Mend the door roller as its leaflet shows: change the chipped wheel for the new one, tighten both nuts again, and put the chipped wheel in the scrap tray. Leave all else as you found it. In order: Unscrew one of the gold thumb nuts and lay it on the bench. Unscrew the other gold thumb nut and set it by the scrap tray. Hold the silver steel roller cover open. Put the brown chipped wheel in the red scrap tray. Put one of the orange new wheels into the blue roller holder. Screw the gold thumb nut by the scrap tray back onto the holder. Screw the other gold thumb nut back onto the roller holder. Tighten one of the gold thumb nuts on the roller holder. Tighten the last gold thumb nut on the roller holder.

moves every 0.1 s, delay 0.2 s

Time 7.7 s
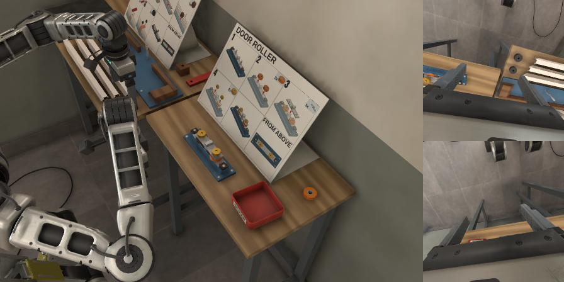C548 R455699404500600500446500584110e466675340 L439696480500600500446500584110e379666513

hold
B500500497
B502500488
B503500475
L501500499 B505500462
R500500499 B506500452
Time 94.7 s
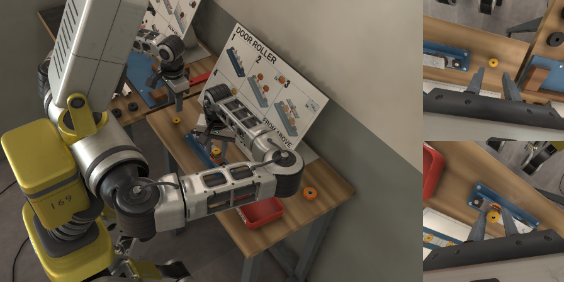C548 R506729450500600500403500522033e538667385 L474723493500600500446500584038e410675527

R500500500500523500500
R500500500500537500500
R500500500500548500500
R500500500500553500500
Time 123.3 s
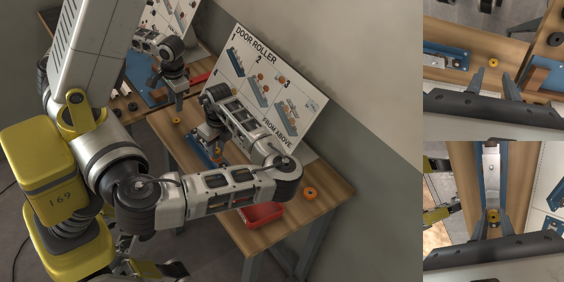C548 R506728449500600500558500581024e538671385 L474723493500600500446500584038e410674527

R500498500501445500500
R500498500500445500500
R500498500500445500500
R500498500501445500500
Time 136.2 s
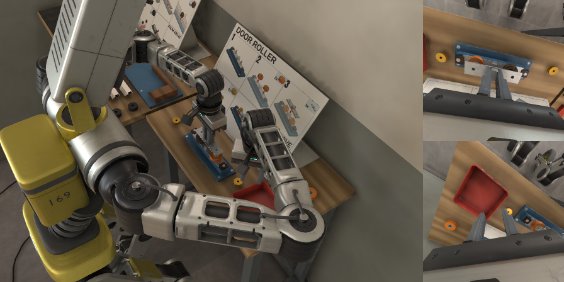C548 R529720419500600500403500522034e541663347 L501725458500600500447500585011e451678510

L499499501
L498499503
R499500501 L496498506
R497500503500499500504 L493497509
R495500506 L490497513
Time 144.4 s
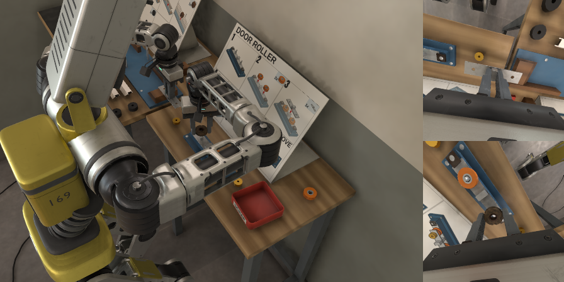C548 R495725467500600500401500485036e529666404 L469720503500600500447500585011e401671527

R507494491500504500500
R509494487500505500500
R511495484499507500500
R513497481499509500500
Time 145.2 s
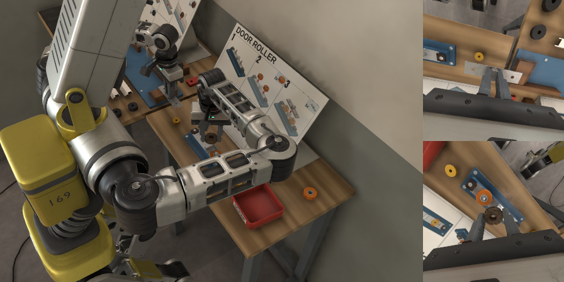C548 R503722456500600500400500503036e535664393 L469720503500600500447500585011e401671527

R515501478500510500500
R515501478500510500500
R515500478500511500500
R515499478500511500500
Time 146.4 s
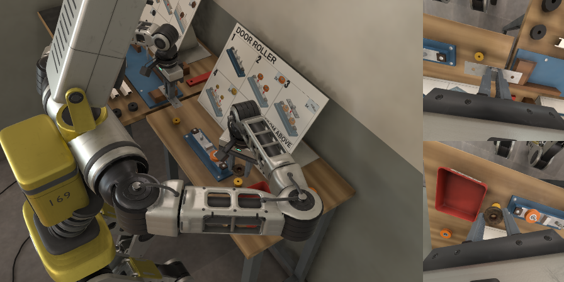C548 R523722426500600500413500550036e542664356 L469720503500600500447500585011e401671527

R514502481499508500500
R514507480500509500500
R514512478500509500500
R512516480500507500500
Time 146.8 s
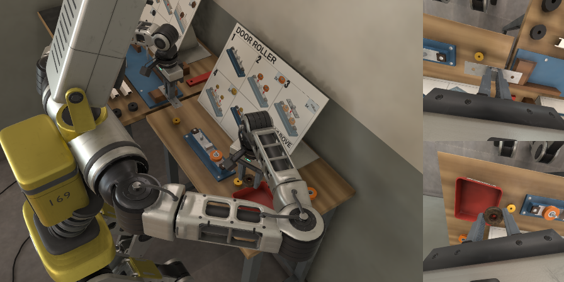C548 R530723417499600500420500561036e540665345 L469720503500600500447500585011e401671527

R509518486500505500500
R506519493500503499500
R503519498
R500518500
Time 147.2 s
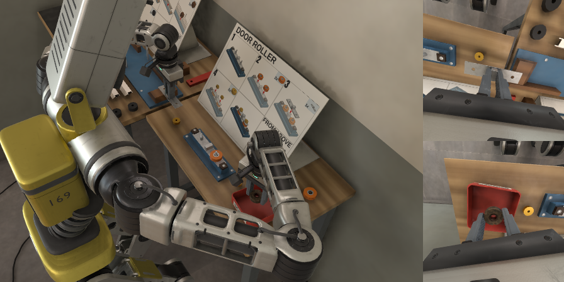C548 R534731410500600500426500567036e538668339 L469720503500600500447500585011e401671527

R499515500
R500510500
R501506500
hold
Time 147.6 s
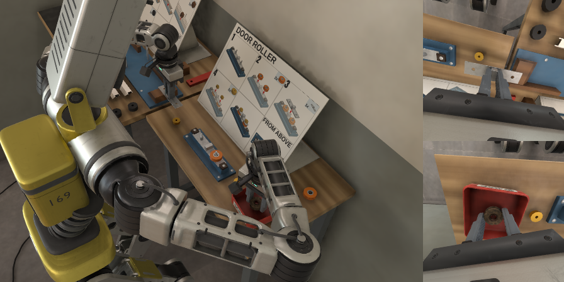C548 R534738410500600500426500567036e538670339 L469720503500600500447500585011e401671527

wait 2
R500500500
R500502500
R500503500
R500503500
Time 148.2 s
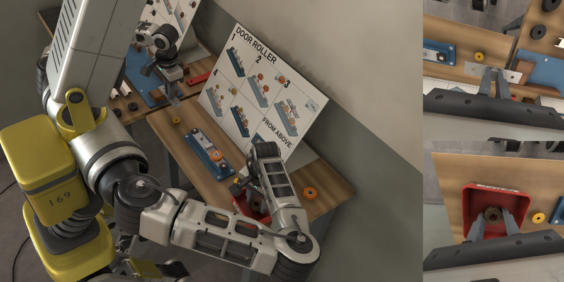C548 R534739410500600500426500567036e538671339 L469720503500600500447500585011e401671527

R500502500
R500502500
R500502500
R500502501
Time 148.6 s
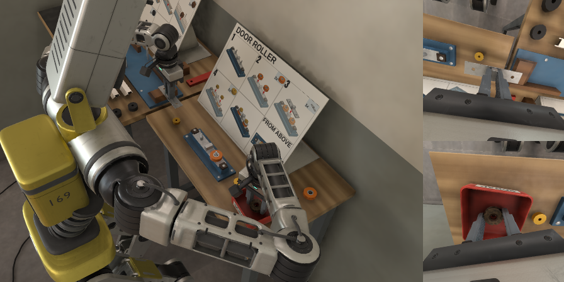C548 R534740410500600500426500567036e538671339 L469720503500600500447500585011e401671527

R500502501
hold
R500500500
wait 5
R500500500500500500514
R500500500500500500510
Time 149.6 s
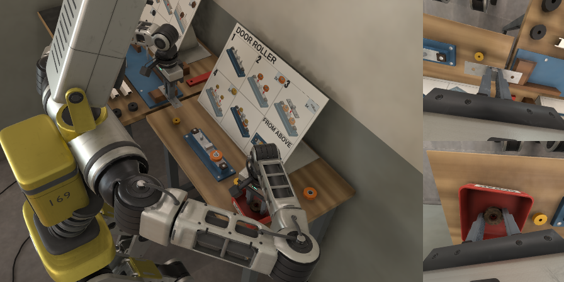C548 R534740410500600500426500567036e538672340 L469720503500600500447500585011e401671527

hold
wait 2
R500498500
R500496500
R501492500
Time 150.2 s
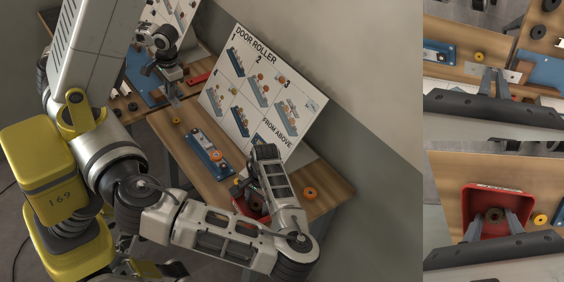C548 R534740410500600500426500567046e538671340 L469720503500600500447500585011e401671527

R501489499
R500485499
R500482500
R500483500500501501500
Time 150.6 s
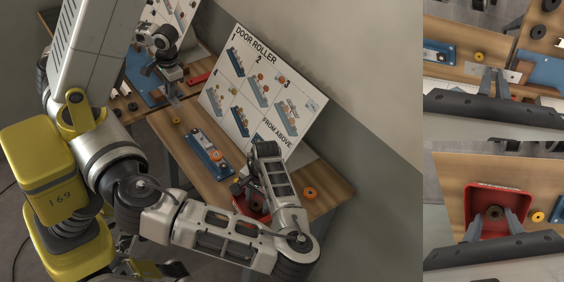C548 R534737410500600500426500567046e538670339 L469720503500600500447500585011e401671527

R501486500
R505488500500501500500
R509491499500503500500
R516494499500504500500
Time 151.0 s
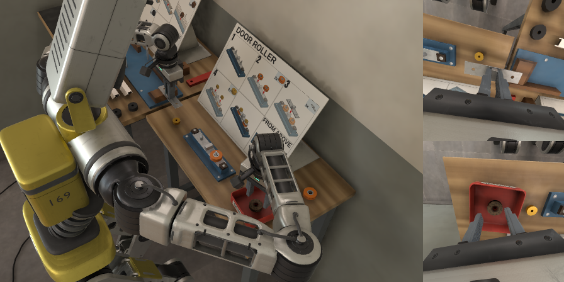C548 R534730410499600500426500568046e538668338 L469720503500600500447500585011e401671527

R522495499500505500500
R525495500500506500500
R526496500500506500500
R525498502500506500500
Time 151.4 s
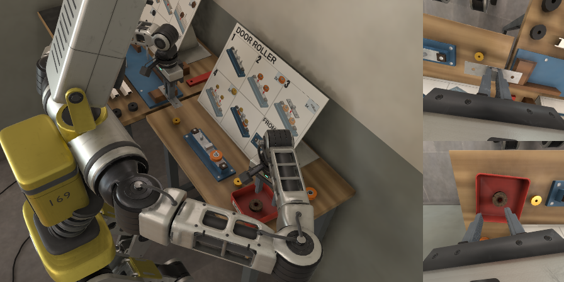C548 R541727410499600500430499572046e538666338 L469720503500600500447500585011e401671527

R522500504500505500500
R520501506500505499500
R520502507500505499500
R521502509500504500500
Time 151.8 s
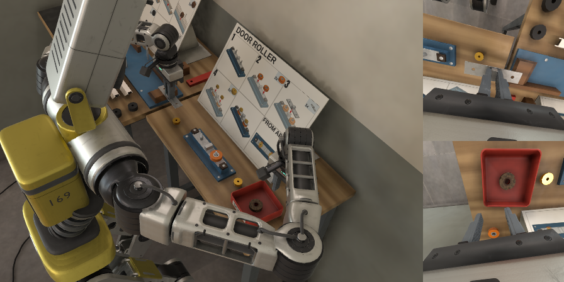C548 R553726411499600500438499578046e539666341 L469720503500600500447500585011e401671527

R521501510500504500500
R520501510500504500500
R519501510500504499500
R517502510500503499500
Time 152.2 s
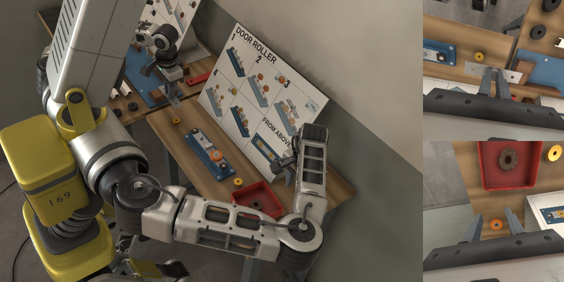C548 R562726415499600500443500582046e541667347 L469720503500600500447500585011e401671527

R516503510
R514505509500501500500
R511508508
R508510506
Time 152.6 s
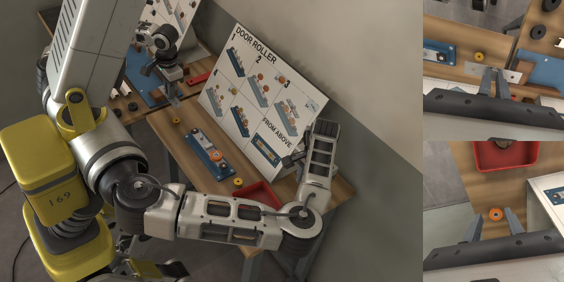C548 R570727419499600500446500584046e541668354 L469720503500600500447500585011e401671527

R506510504
R505508503
R503505502
hold
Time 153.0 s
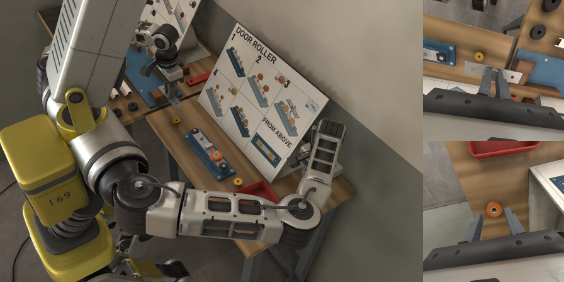C548 R573732421499600500446500584046e542670357 L469720503500600500447500585011e401671527

hold
R500501500
R500503500
R500505500
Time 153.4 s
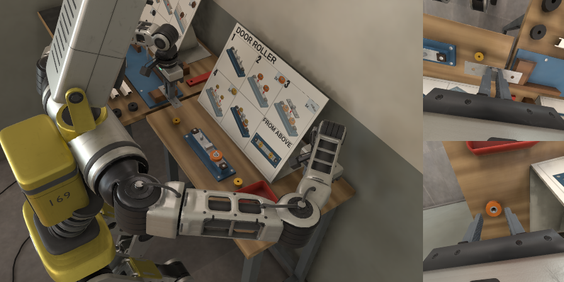C548 R573733422499600500446500584046e542670358 L469720503500600500447500585011e401671527

R500507500
R500509500
R500510500
R500510500
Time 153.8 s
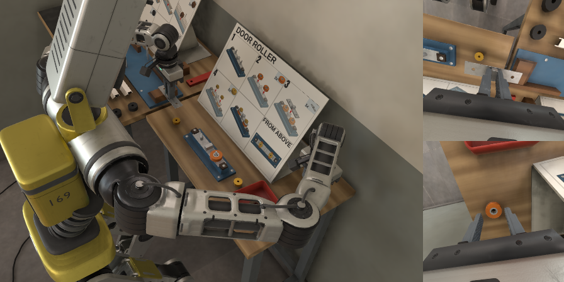C548 R573735422499600500446500584046e541671358 L469720503500600500447500585011e401671527

R499510500500499499500
R499509500
R500507499
R500505499
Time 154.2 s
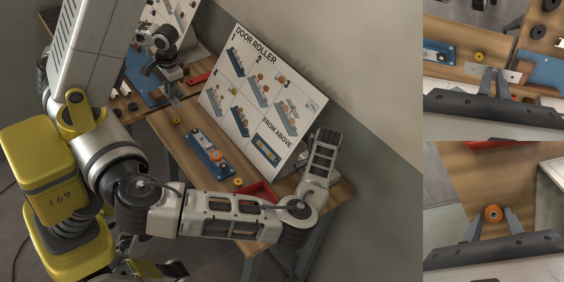C548 R573740422500600500446500584046e541673358 L469720503500600500447500585011e401671527

R500503500
R500502500
hold
R500501500500500500484
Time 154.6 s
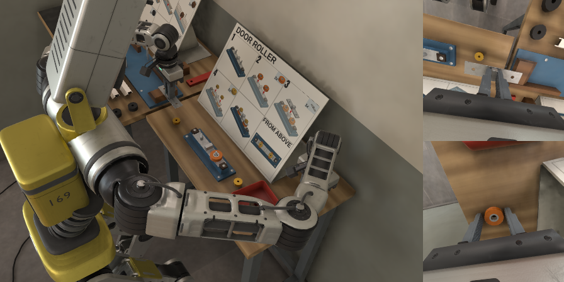C548 R573741422500600500446500584046e541674358 L469720503500600500447500585011e401671527

hold
hold
hold
R500501500500500500493
R500501500500500500504
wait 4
R501499500
R501496499
R501490500
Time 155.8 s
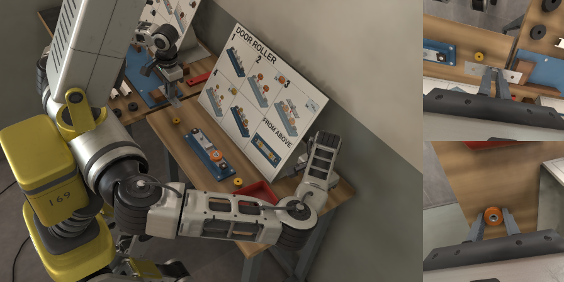C548 R573741422500600500446500584037e541674358 L469720503500600500447500585011e401671527

R500486500
R498483499e501489496
R497482497
R493483495
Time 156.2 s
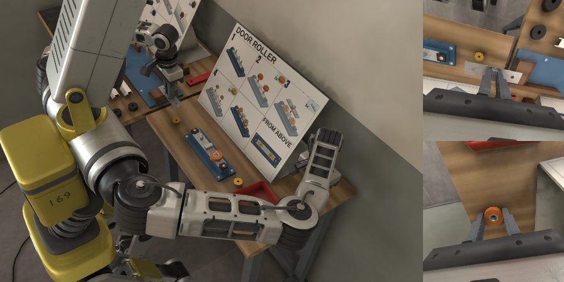C548 R573738421500600500446500584037e541672358 L469720503500600500447500585011e401671527

R488485493500499500500
R482486490500497500500
R478487488500496500500
R475490487500496501500
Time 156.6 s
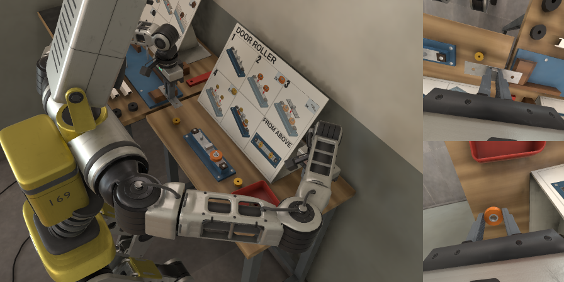C548 R570730419500600500445500584037e541668353 L469720503500600500447500585011e401671527

R474492487500496501500
R476493489500495501500
R477494491500494500500
R477496496500494500500
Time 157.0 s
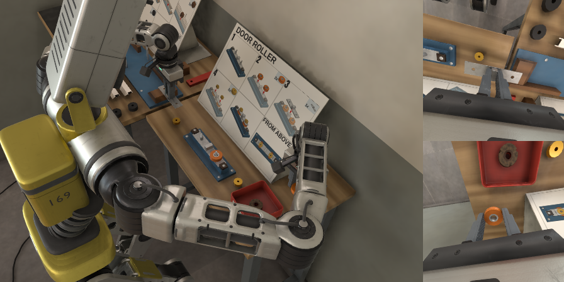C548 R558725413500600500439500580037e540666343 L469720503500600500447500585011e401671527

R477496500500493500500
R474496504499492501500
R472496507500491501500
R473496510500490500500
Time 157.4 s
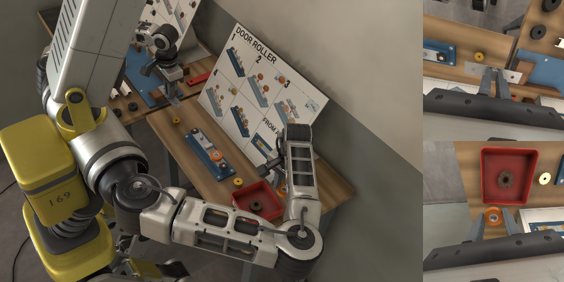C548 R548723412501600500432500573037e539665341 L469720503500600500447500585011e401671527

R474497512500490500500
R476498514500490500500
R478498515500490500500e504497518
R480499517500490500500 Le500500500
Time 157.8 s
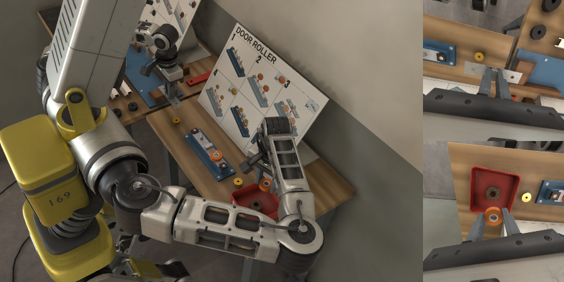C548 R538722416500600500423500563037e540665344 L469720503500600500447500585011e401671527

R482499518500490501500
R483500518500490501500
R483501518500489500500
R483500519500489500500
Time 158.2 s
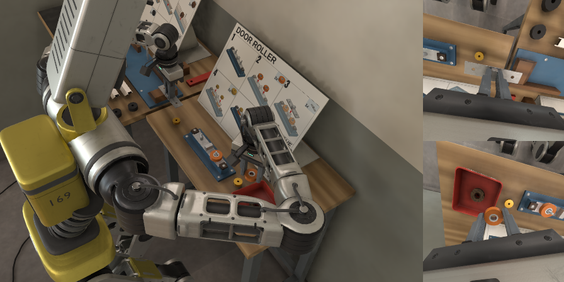C548 R528721425500600500413500549037e542664355 L469720503500600500447500585011e402671527

R483500519500489500500
R483500520500489500500
R483500520501488500500
R483500520501488500500
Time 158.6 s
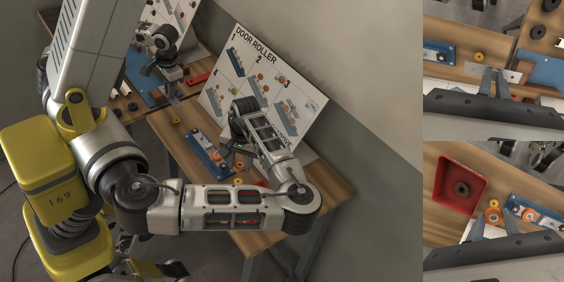C548 R521721432500600500407500536037e542664363 L469720503500600500447500585011e402671527

R482500520500489500500
R483500521500489500500
R484500521501490500500
R484501521501490500500
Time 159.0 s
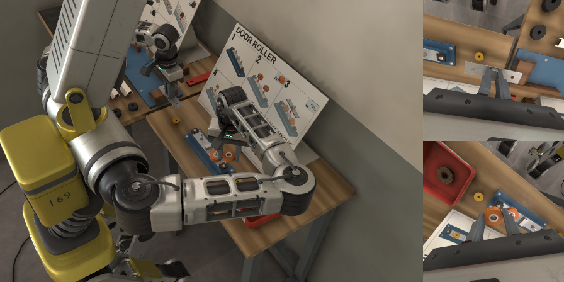C548 R513722442500600500401500517037e540665377 L469720503500600500447500585011e402671527

R484501521500490500500
R484501522500491500500
R484502522500492500500
R485502522500493500500
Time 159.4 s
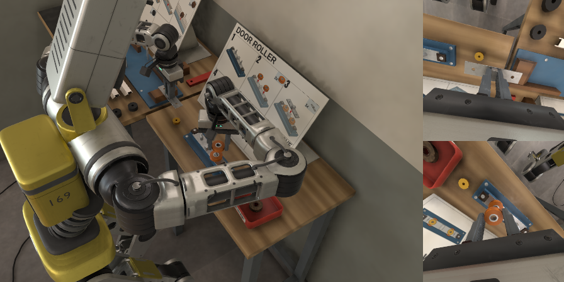C548 R506722451500600500400500501037e537665388 L469720503500600500447500585011e402671527

R485503521501494500500
R486504519501494500500
R488505517500495500500
R490505515500497500500
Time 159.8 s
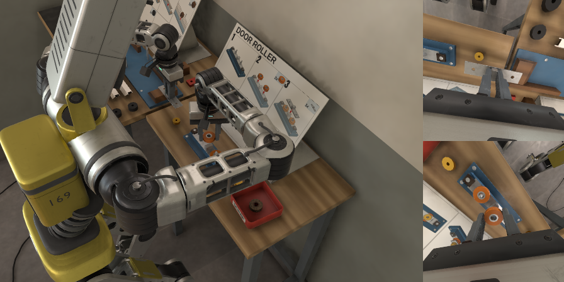C548 R499723461500600500400500491037e532666398 L469720503500600500447500585011e402671527

R493504512500497500500
R495503507
R497502504
hold
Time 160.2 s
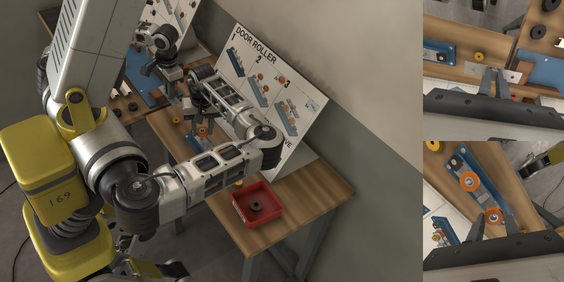C548 R495725467500600500401500485037e529667403 L469720503500600500447500585011e402671527

hold
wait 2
R501501498
R502502498
R502503499
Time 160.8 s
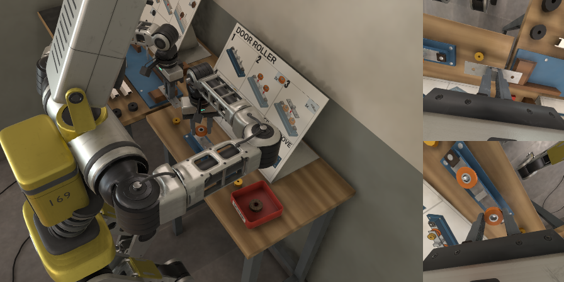C548 R495725468500600500401500485037e529667403 L469720503500600500447500585011e401671527

R501504500
R500505500
R500505500
R500504500
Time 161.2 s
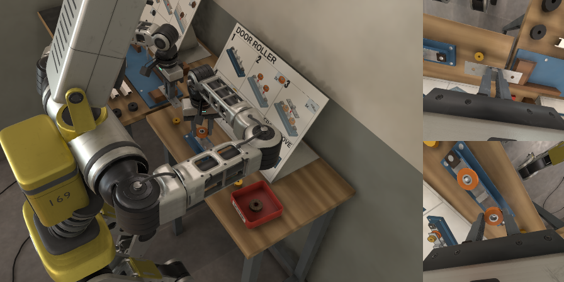C548 R495727467500600500401500485037e529668403 L469720503500600500447500585011e401671527

R500504500
R500504500
R500503500
R500503500
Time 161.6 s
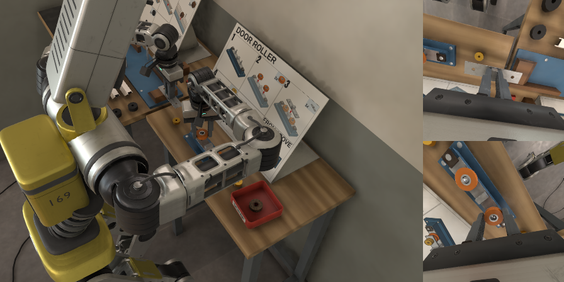C548 R495729467500600500401500485037e529669403 L469720503500600500447500585011e401671527

R499504499
R499505499
R500500500
hold
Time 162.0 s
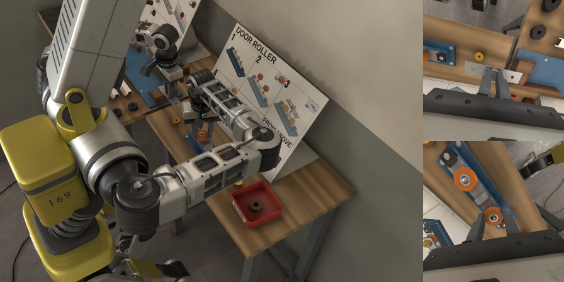C548 R495730467500600500401500486037e529669403 L469720503500600500447500585011e401671527

hold
hold
hold
hold
R499500500
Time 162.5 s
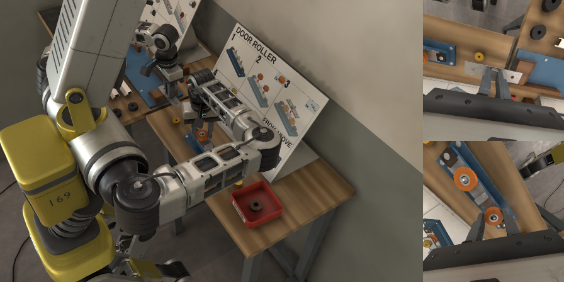C548 R495730467500600500401500485037e529669403 L469720503500600500447500585011e401671527

R498500500
R498500500
hold
hold
hold
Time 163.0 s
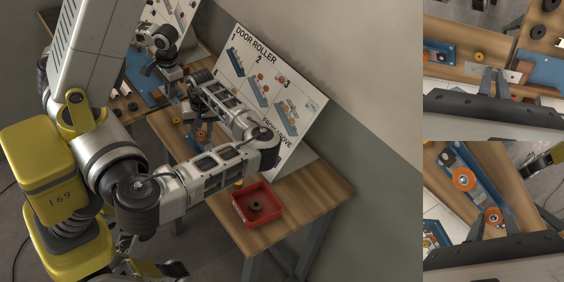C548 R495730467500600500401500485037e529669403 L469720503500600500447500585011e401671527

R500501500
R500502500
R500503500
R500505500500499500500
R500505500
R500504499
